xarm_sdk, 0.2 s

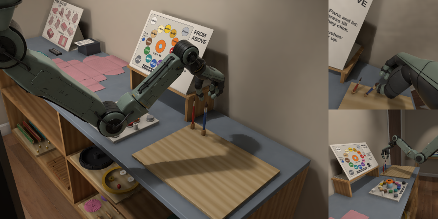R 657 375 206, 0 12 -99, 85 52 6, 28, tips 19 33 148, 31 80 150, 8 80 150, -13 48 80. Base. Camera 554 -799 831, -5 86 -51, 100 7 2
arm.set_servo_cartesian([657.3, 374.9, 205.6, 176.5, -5.8, 122.1])
arm.set_gripper_position(205)
arm.move_thumb(19.3, 32.8, 148.2)
arm.move_index(30.7, 79.6, 149.7)
arm.move_middle(8.0, 79.7, 149.6)
arm.move_ring(-13.1, 48.4, 79.9)
base.move(0.0, 0.0, 0.0)

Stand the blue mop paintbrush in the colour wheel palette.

arm.set_servo_cartesian([656.8, 374.9, 185.5, 176.5, -5.8, 122.1])
arm.set_gripper_position(207)
arm.move_thumb(19.4, 32.5, 148.3)
arm.move_index(30.7, 79.9, 149.7)
arm.move_middle(8.0, 79.7, 149.4)
arm.move_ring(-13.0, 48.4, 80.1)
